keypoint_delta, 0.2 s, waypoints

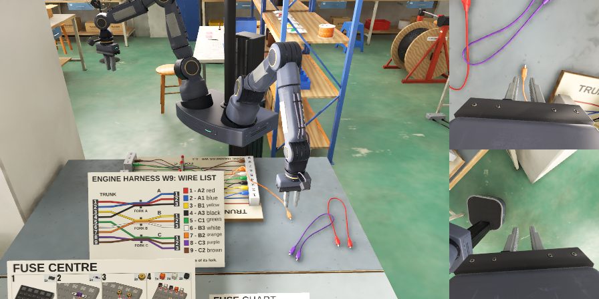R -571 547 1677, 0 100 0, -88 0 48, 23. L 237 814 953, 0 100 0, -99 0 -13, 22. Base. Camera 878, 0 52 85, 100 0 0

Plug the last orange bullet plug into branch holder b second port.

R500500500 L498531501499499500499499499 B500500500
